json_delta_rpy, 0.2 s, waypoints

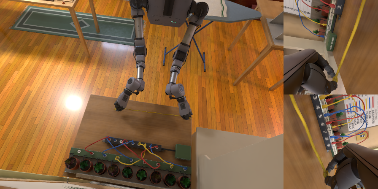R 712 -257 53, 26 -62 -74, 97 12 23, 0, tips 14 36 123, 21 55 125, 5 44 63, -12 43 56, -28 41 51. L 692 259 50, 15 66 -74, -99 5 -16, 0, tips 15 -36 124, 21 -56 125, 5 -45 63, -12 -43 55, -28 -40 51. Base. Camera 1176 -43 1158, -48 -4 -87, -15 99 3

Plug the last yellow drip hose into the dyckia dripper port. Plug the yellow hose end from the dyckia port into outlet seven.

{"right": {"position": {"x": -11.8, "y": -3.4, "z": 11.8}, "rotation": {"roll": 8.3, "pitch": -2.1, "yaw": -6.2}, "grip": 0.01, "thumb": {"thumb_x": 5.7, "thumb_y": 20.3, "thumb_z": -7.8}, "index": {"index_x": -2.0, "index_y": -20.2, "index_z": -10.0}, "middle": {"middle_x": 0.0, "middle_y": 0.1, "middle_z": 0.0}, "ring": {"ring_x": 0.2, "ring_y": 0.1, "ring_z": 0.0}, "little": {"little_x": 0.4, "little_y": -0.7, "little_z": 0.6}}, "left": {"position": {"x": -13.6, "y": -7.9, "z": 12.5}, "rotation": {"roll": -8.2, "pitch": 2.6, "yaw": -0.2}, "thumb": {"thumb_x": 6.1, "thumb_y": -22.2, "thumb_z": -9.2}, "index": {"index_x": -2.0, "index_y": 21.6, "index_z": -10.3}, "middle": {"middle_x": 0.0, "middle_y": 0.0, "middle_z": -0.1}, "ring": {"ring_x": 0.2, "ring_y": 0.4, "ring_z": 0.4}, "little": {"little_x": 0.2, "little_y": -0.1, "little_z": 0.0}}}
